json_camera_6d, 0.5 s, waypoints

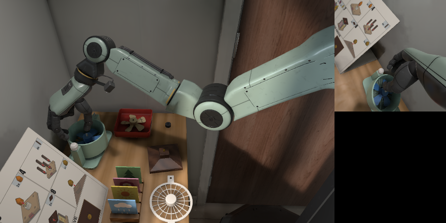R -280 55 755, 0 76 65, -90 29 -33, 44, tips 19 25 149, 31 89 150, 8 87 150, -13 49 79. Base. Camera 1426, 0 -76 -65
{"arm": {"position": [-0.280, 0.055, 0.755], "rotation": [0.442, 0.584, -0.680, -0.897, 0.292, -0.332], "gripper": 0.044, "thumb": [0.019, 0.025, 0.149], "index": [0.031, 0.089, 0.150], "middle": [0.008, 0.087, 0.150], "ring": [-0.013, 0.049, 0.079]}, "base": [0.000, 0.000, 0.000]}

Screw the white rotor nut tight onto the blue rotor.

{"arm": {"position": [-0.281, 0.066, 0.744], "rotation": [0.434, 0.587, -0.683, -0.901, 0.287, -0.326], "gripper": 0.029, "thumb": [0.019, 0.031, 0.149], "index": [0.031, 0.079, 0.149], "middle": [0.008, 0.080, 0.150], "ring": [-0.013, 0.049, 0.078]}, "base": [0.000, 0.000, 0.000]}
